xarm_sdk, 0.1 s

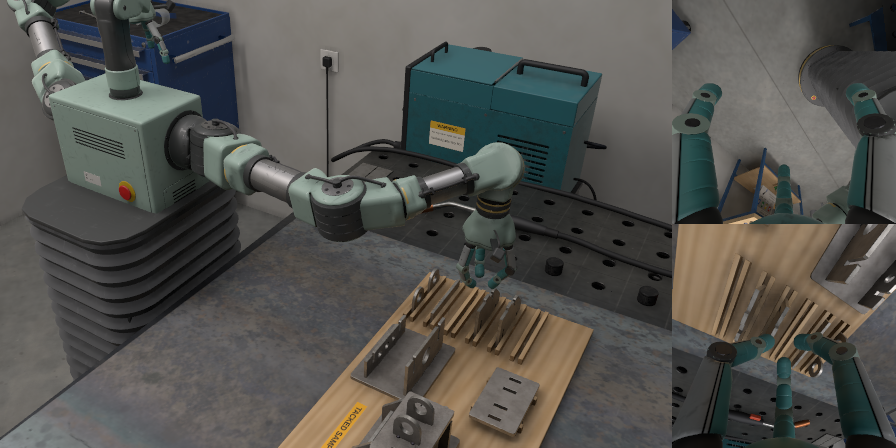R 139 -771 137, 0 1 -100, 1 100 1, 26, tips 0 -21 147, 18 11 147, -18 10 147. L 348 288 330, 0 0 -100, 0 -100 0, 142, tips 0 82 147, 71 -41 147, -71 -41 147. Base. Camera -881 -1075 911, 72 44 -54, 53 -85 0
right.set_servo_cartesian([139.4, -770.5, 136.7, 179.4, -0.2, 179.4])
right.set_gripper_position(156)
right.move_thumb(0.0, -21.3, 146.8)
right.move_index(18.4, 10.9, 146.8)
right.move_middle(-17.8, 10.2, 146.8)
left.set_servo_cartesian([348.1, 288.4, 329.6, 180.0, 0.1, 0.0])
left.set_gripper_position(850)
left.move_thumb(0.0, 82.0, 146.6)
left.move_index(71.1, -41.0, 146.5)
left.move_middle(-71.1, -41.0, 146.5)
base.move(0.0, 0.0, 0.0)

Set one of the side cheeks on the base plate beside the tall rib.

right.set_servo_cartesian([153.7, -780.8, 115.3, 179.9, -0.1, 179.4])
right.move_index(18.5, 10.9, 146.8)
right.move_middle(-18.2, 10.3, 147.0)
left.set_servo_cartesian([347.4, 288.5, 329.9, 179.9, 0.1, 0.0])
base.move(-0.1, -0.1, 0.0)
